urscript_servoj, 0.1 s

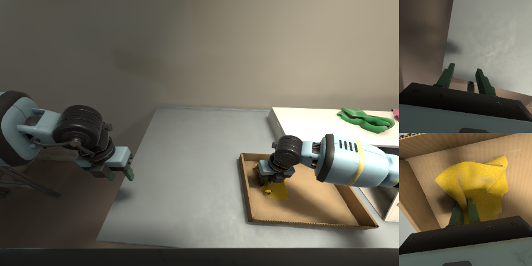R joints 91 55 -96 110 72 -74 59, 429 -273 18, 0 0 -100, -1 -100 0, 13. L joints 132 56 -118 130 -88 75 -109, 374 242 166, 0 0 -100, 0 -100 0, 50. Torso joints 455. Base. Head 0 46. Camera 164 0 572, 70 0 -72, 0 -100 0
servoj([1.5947, 0.9574, -1.6680, 1.9169, 1.2513, -1.2921, 1.0245]) # right
rq_move(225) # right
servoj([2.2991, 0.9693, -2.0638, 2.2627, -1.5288, 1.3015, -1.9088]) # left
rq_move(140) # left
set_torso([0.455])
set_base([0.000, 0.000, 0.0000])
set_head([-0.0009, 0.7979])

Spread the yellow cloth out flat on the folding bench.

servoj([1.5910, 0.9648, -1.6692, 1.9171, 1.2485, -1.2869, 1.0188]) # right
rq_move(237) # right
servoj([2.2994, 0.9677, -2.0631, 2.2615, -1.5277, 1.3020, -1.9086]) # left
